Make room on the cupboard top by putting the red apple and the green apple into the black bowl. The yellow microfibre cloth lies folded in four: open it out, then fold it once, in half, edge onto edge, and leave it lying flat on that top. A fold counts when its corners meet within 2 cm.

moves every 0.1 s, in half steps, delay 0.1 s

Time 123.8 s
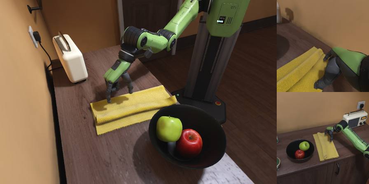C541 R478609366508599485415499447054t515499624i515594625m507543575r490541566e530589446

R516530472491506495500
R518516465489504493500
R519504460491502495500
R521500458491502495500
R522500460491502495500
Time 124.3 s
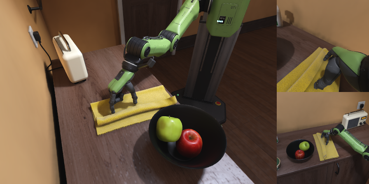C541 R483614357513596477414499449054t515499624i515594625m507543575r490541566e533587443

R522500460491502495500
R522500460492500493500
R522500460491500495500
R522498460491500495500
R521500466491500495500
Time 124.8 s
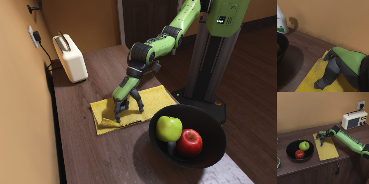C541 R489614346518593469413500450054t515499624i515594625m507543575r490541566e536579438

R518498471490500497500
R512500483
hold
hold
hold
R501480512506498501500
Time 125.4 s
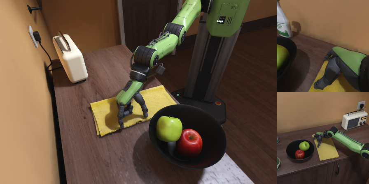C541 R491613342519592465413499450054t515499624i515594625m507543575r490541566e538577437

R504458528510496503500
R507444545514494504500
R509444559517492505500
R508446572518492506500
R510452584517492509500
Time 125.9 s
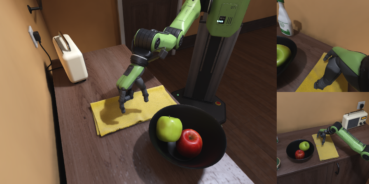C541 R493601355516596478416502446054t515499624i515594625m507543575r490541566e536584440

R509456589517492509500
R509458589516492510500
R506464576513494510500
R506474559511496507500
R503486533
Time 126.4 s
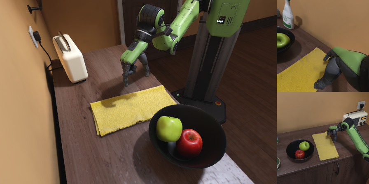C541 R494591376508599489419501441054t515499624i515594625m507543575r490541566e532592446

hold
hold
hold
R482510486505502496500
R462522474507504492500
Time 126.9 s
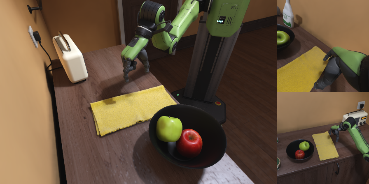C541 R493591377509599492419503441054t515499624i515594625m507543575r490541566e532591446

R448530467507506489500
R444534465504508489500
R443534466499508493500
R441536467495508497500
R440538466487508500500
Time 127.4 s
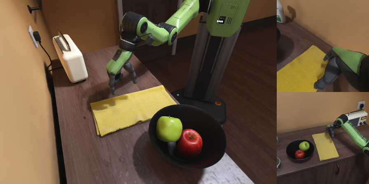C541 R479600368517598494416511447054t515499624i515594625m507543575r490541566e529576443

R440540466482510504500
R449540474482508506500
R462540487486506508500
R470540501492504509500
R476538514498504504500
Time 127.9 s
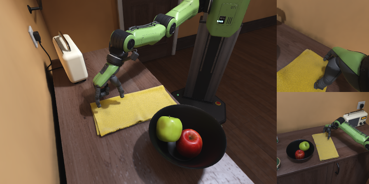C541 R467611363512598482413501451054t515499624i515594625m507543575r490541566e526570443

R479522522502504503500
R484508528504504502500
R487502528505502503500
R487500528505502503500
R488500527505502503500
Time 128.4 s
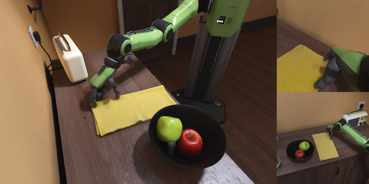C541 R463614369509598485411501453054t515499624i515594625m507543575r490541566e524577447

R492500522504500505500
R496500511502500503500
R498500504
hold
hold
R496498511503500500500t500493500i500508500
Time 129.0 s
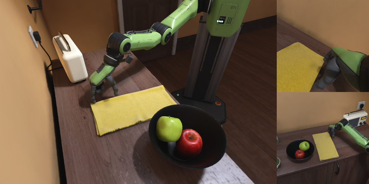C541 R461614372507599486411500454054t515499624i515594625m507543575r490541566e523580448

R493496521507498502500t500489499i500512499
R494490525507498502500
R501480524507498502500
R513458520505496503500
R526438517505494503500
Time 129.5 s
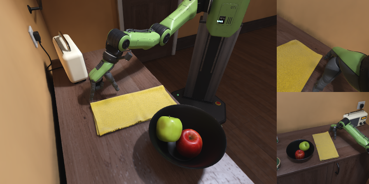C541 R460611378505600492412501452070t515489623i515604624m507543575r490541566e522583451

R542432515504492502500
R555436512504492502500
R569444510504490499500
R577450508503490498500
R582452507502490499500
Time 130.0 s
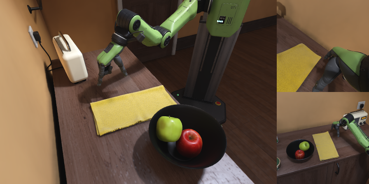C541 R474594381504600495416501446070t515488623i515604624m507543575r490541566e525587450

R580454508499490498500
R567460508499492498500
R552470505499494498500
R530484499499496498500
R512494499
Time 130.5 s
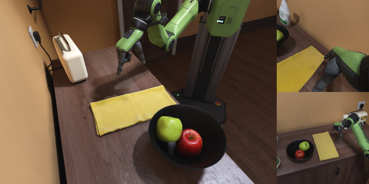C541 R491584384505600494420500440070t515488623i515604624m507543575r490541566e529589447

hold
hold
hold
hold
hold
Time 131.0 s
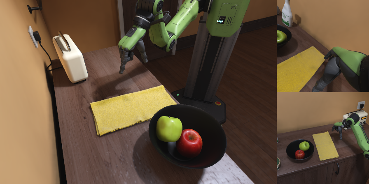C541 R492584383505600494420500440070t515488623i515604624m507543575r490541566e529589447

R502500499
hold
hold
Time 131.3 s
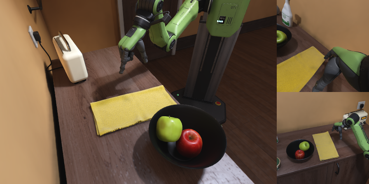C541 R492584383505600494420500440070t515488623i515604624m507543575r490541566e529589447

hold
hold
hold
hold
hold
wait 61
done
